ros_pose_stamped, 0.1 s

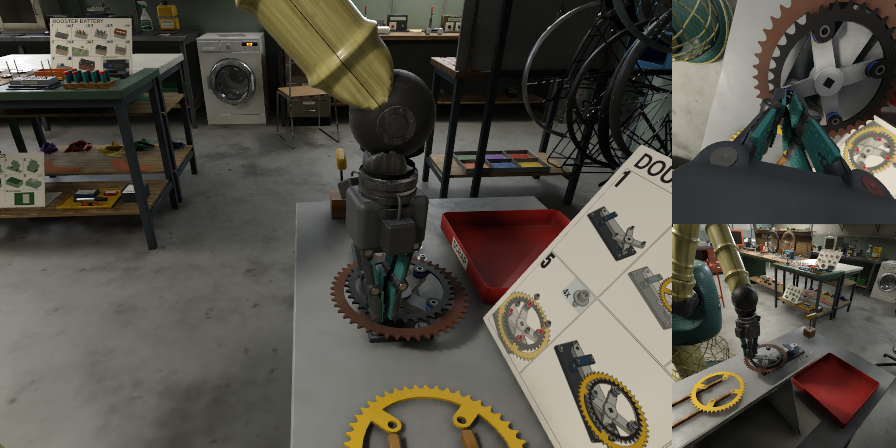R 472 -531 966, -1 -1 -100, 73 -68 0, 8. Base. Camera 74 -714 1312, 74 46 -48, 53 -85 0
pose: {position: {x: 0.4717, y: -0.5312, z: 0.9662}, orientation: {x: 0.917, y: 0.399, z: -0.004, w: 0.001}}
gripper: {position: 0.0080}
base: {forward: 0.0000, left: 0.0000, turn_left: 0.000}

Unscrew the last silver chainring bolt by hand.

pose: {position: {x: 0.4784, y: -0.5341, z: 0.9658}, orientation: {x: 0.788, y: 0.616, z: -0.001, w: -0.001}}
gripper: {position: 0.0055}
base: {forward: -0.0001, left: 0.0000, turn_left: -0.001}
